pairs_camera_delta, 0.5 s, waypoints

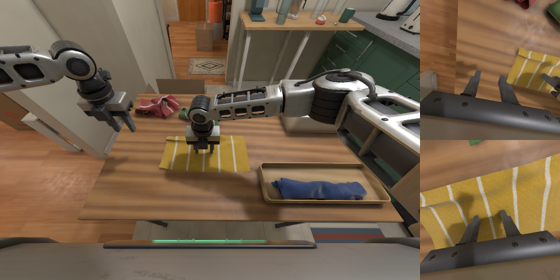R -23 40 548, 0 58 81, 100 0 0, 46. L -277 -40 456, 0 58 81, 100 0 0, 40. Base. Head 0 54. Camera 1339, 0 -58 -81

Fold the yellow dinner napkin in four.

R: position x=+0 y=+2 z=+5 rotation rx=+0.1 ry=-0.1 rz=+0.1 | L: position x=+0 y=+0 z=+0
